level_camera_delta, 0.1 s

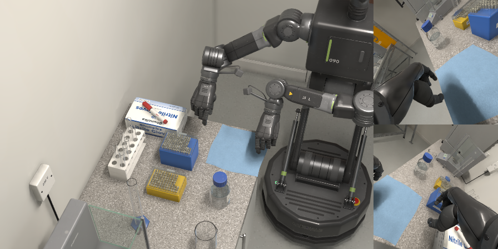R 12 1509 1321, -1 100 -3, -36 -3 -93, 25, tips 15 19 124, 15 75 125, 6 44 74, -10 40 66, -21 39 60. L 204 1590 1249, -1 100 -2, 35 3 94, 25, tips 15 -19 124, 15 -75 125, 6 -43 74, -10 -40 66, -21 -39 60. Camera 1650, -3 76 65, 100 4 0

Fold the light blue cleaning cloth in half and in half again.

R500500500500500500499t500500500i500500500m500500500r500500500l500500500 L500505500500500500501t500500500i500500500m500500501r500500499l500500500
